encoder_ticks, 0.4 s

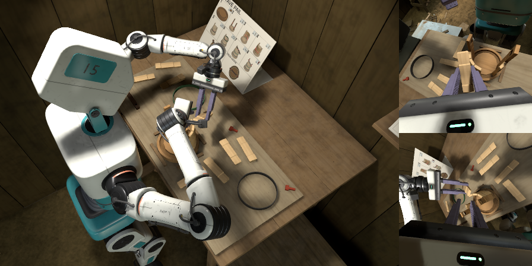R joints 142 53 -97 135 -71 63 139, 361 -73 312, 48 43 -77, -61 -47 -64, 30. L joints 102 10 -98 56 -40 95 -102, 456 -20 192, -46 -36 -81, -52 85 -9, 32. Torso joints 380. Base. Camera 2 -705 1299, 30 47 -83, 84 -54 0
3661,2649,939,3583,1236,2762,3625,30,3214,2160,929,2689,1588,3129,882,32,380,0,0,2048

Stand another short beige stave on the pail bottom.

3661,2649,939,3583,1236,2762,3624,30,3207,2206,971,2742,1694,3142,1024,0,380,0,0,2048
